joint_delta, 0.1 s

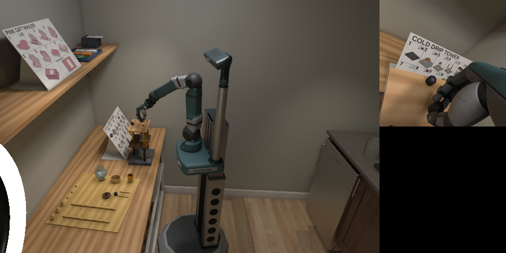R joints 48 -6 131 18 0, 357 -306 348, 0 0 -100, 67 -74 0, 15, tips 15 30 124, 23 59 125, 6 59 126. Torso joints 706. Base. Camera 416 1514 1252, -20 -86 -47, -98 20 4

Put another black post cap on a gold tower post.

R568540459501494486t500512497i499494498m500494498 B500500500
